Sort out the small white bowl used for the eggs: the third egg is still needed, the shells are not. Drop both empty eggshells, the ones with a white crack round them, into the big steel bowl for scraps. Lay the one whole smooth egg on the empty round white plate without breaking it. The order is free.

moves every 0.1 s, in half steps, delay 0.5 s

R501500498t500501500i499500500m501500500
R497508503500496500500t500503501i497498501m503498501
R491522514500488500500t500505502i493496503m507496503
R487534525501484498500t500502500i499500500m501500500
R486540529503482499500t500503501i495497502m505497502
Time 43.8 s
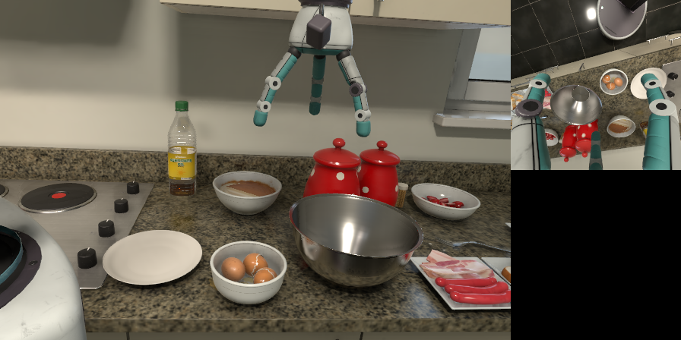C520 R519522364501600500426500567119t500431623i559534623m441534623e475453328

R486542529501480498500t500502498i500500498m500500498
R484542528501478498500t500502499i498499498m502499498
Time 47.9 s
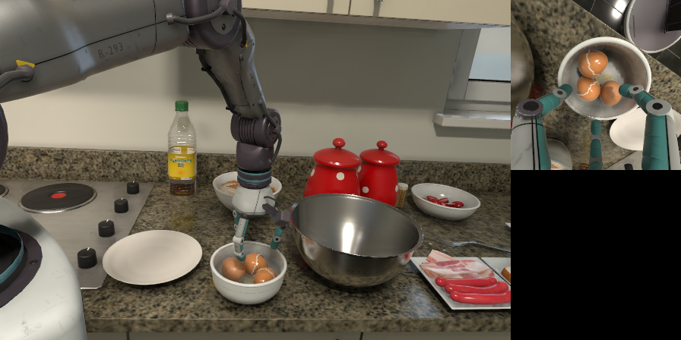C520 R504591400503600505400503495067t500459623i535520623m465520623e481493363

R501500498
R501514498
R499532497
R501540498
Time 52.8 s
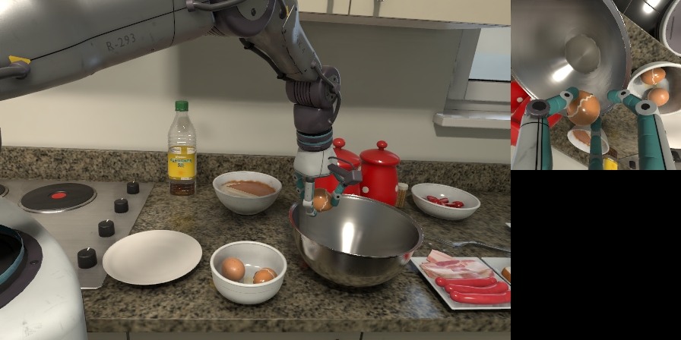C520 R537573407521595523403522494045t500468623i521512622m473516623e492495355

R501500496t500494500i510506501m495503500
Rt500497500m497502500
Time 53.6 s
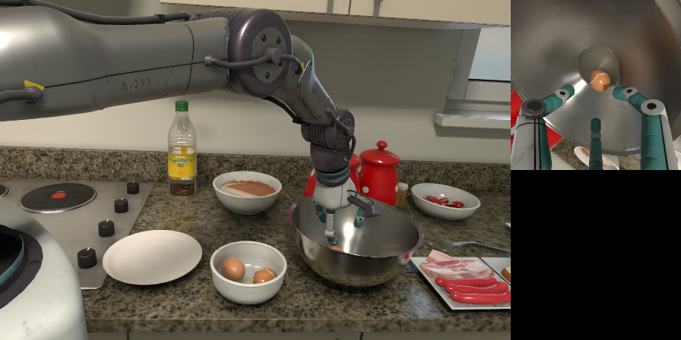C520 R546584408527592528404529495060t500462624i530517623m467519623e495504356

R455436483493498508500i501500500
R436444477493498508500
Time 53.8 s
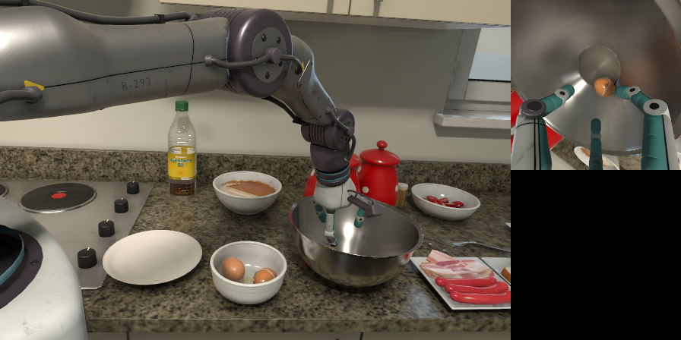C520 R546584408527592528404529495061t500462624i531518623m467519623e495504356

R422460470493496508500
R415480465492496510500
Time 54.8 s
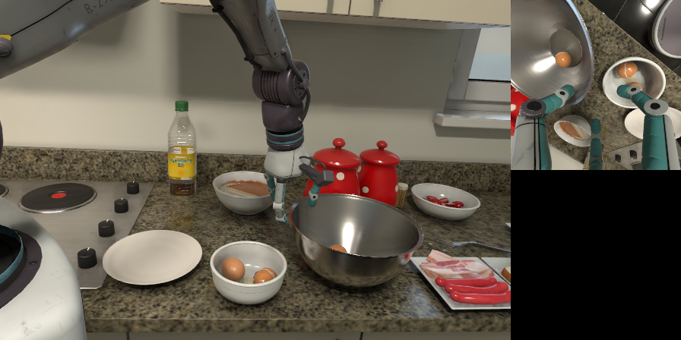C520 R515570398516597521402518489062t500462624i533519623m467519623e481475353

R495504496
R499500497
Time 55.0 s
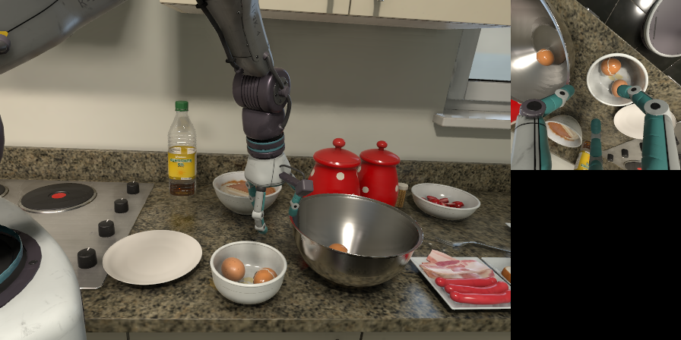C520 R508575395513597519402515488063t500462624i533519623m467519623e479475354

hold
hold
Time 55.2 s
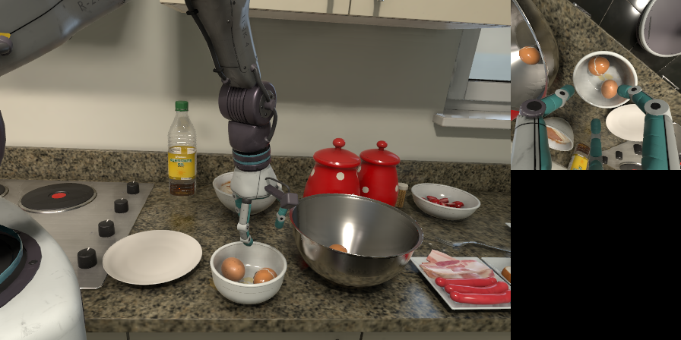C520 R504579393512598518402514488063t500462624i533519623m467519623e479477356

hold
R506516500503500497500
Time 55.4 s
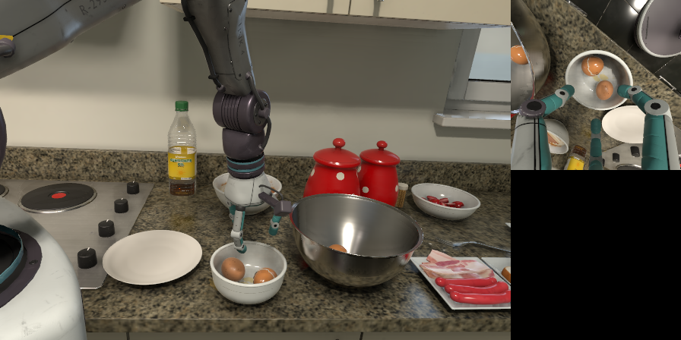C520 R503581393511598517402514487063t500462624i533519623m467519623e479477356

R511536504508500496500
R516552508508500494500
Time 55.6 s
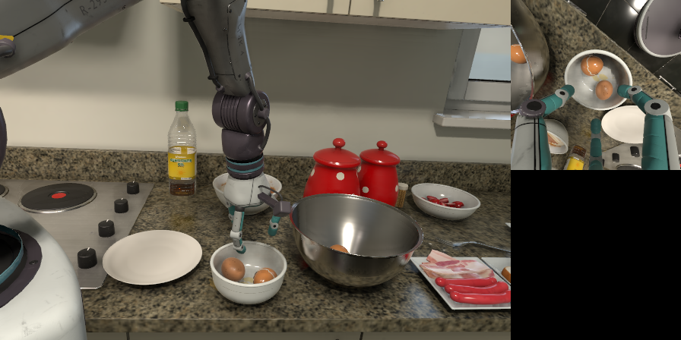C520 R502581393511598517402513487063t500462624i533519623m467519623e479477356

R520560511508500494500
R516558509508500494500
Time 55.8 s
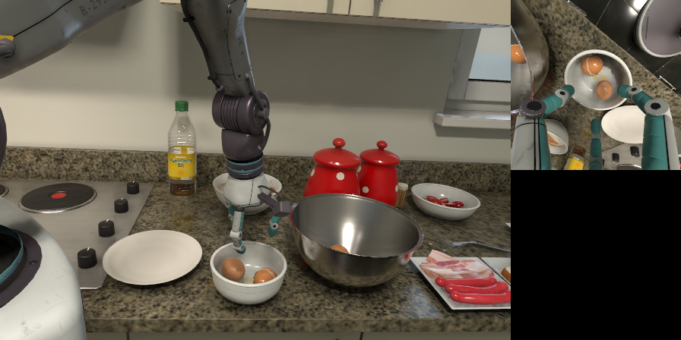C520 R502581393511598517402513487063t500462624i533519623m467519623e479477356

R511550506
R508540503
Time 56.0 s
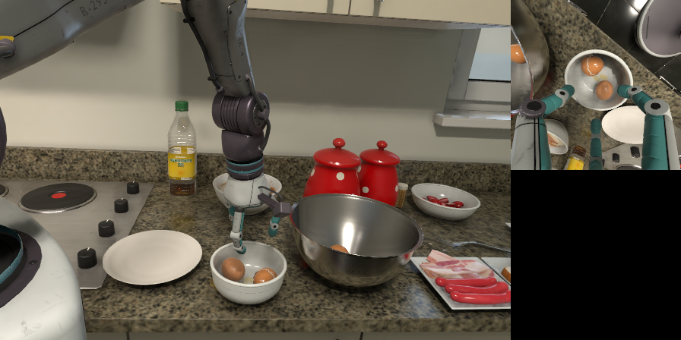C520 R503583393512598519402515487063t500462624i533519623m467519623e480480357

R504534501503500499500
R502530501
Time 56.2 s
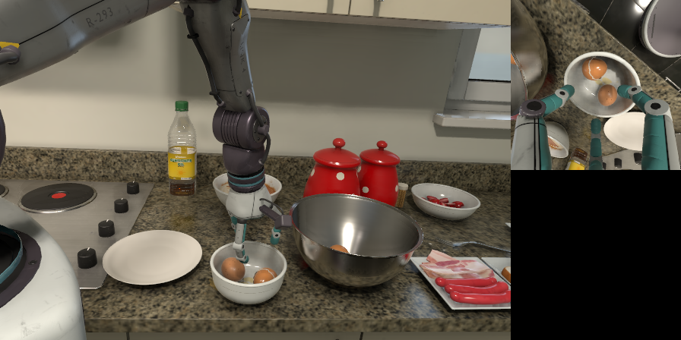C520 R505589395514597521402517488063t500462624i533519623m467519623e482486359

R502524501
R503512499
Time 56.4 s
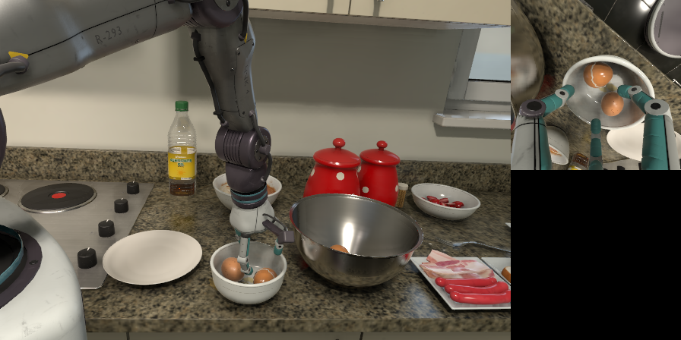C520 R507596396516596523403519488063t500462624i533519623m467519623e483491361

hold
hold
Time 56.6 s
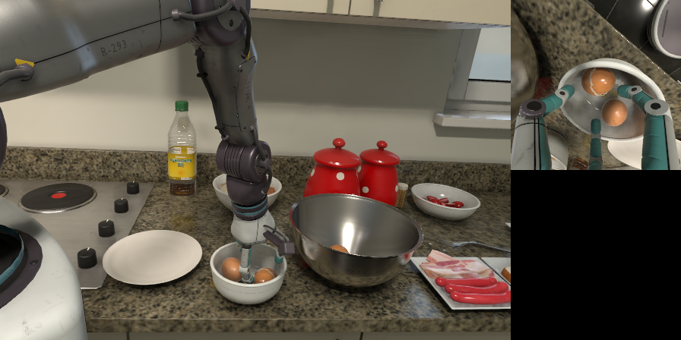C520 R507600397516596524403519488063t500462624i533519623m467519623e484494362

Rt500506500i495497500m505497500
R501500498t500502500i498499500m503499500
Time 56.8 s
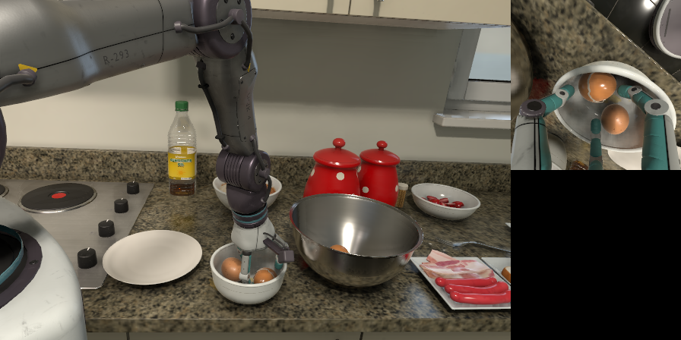C520 R507603397516596524403520488063t500462624i533519623m467519623e484497362

Rt500506499i493496499m507496499
R501500498t500506499i493496499m507496499
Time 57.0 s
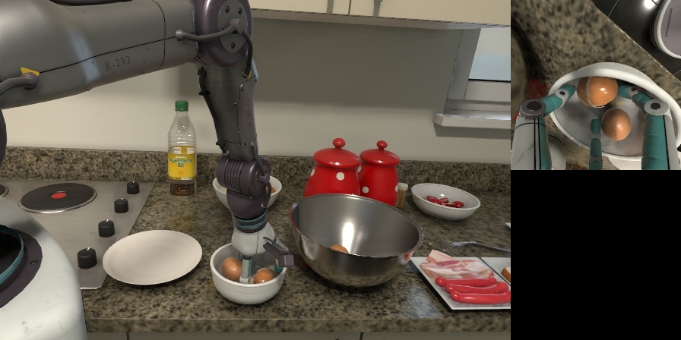C520 R508604397516596524403520488063t500462623i533519623m467519623e484498362

Rt500505500i500500501m504498500
Rt500501500i499499500m501500500
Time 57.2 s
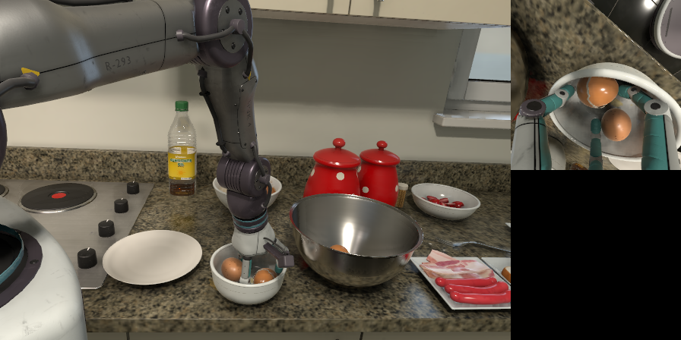C520 R508604397516596524403520488062t500462624i533519623m467519623e484497362

Rt500504499i493496498m503498499
Ri492495498m504498499
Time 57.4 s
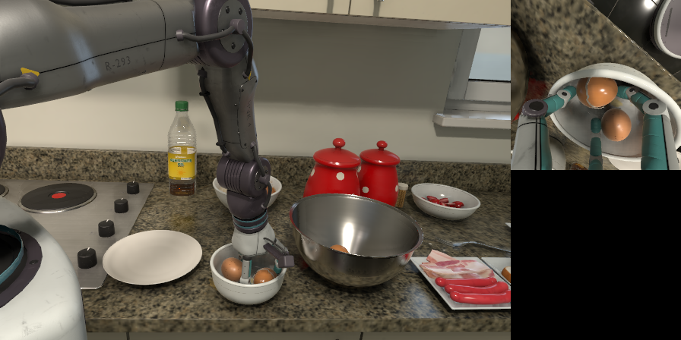C520 R508604397516596524403520488056t500465624i530517623m470517623e484498362

Rt500506499i492496498m505497499
hold
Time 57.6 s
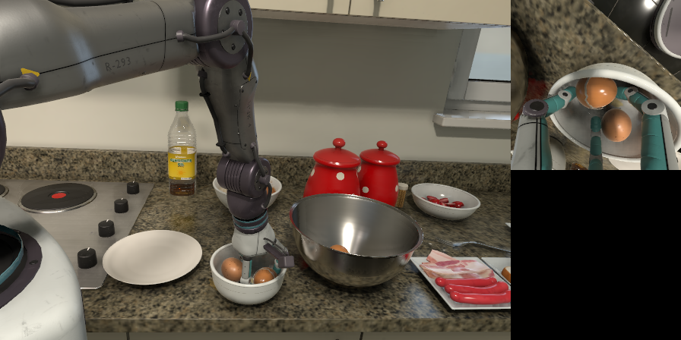C520 R508604397516596525403520488050t500467623i528516623m474515623e484498363

R501496496
R501480496
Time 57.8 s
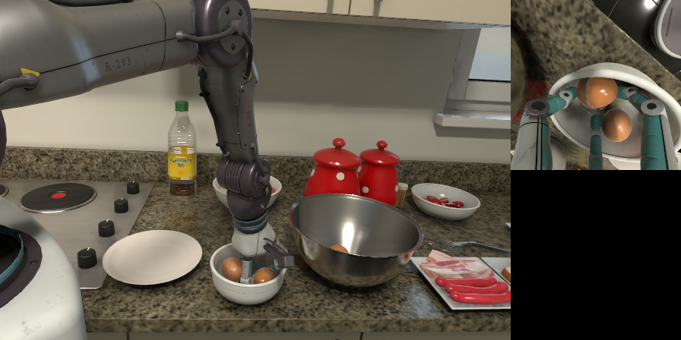C520 R508604397517596525403520488051t500467623i529517623m475515623e484498362

R501462498
R499444497
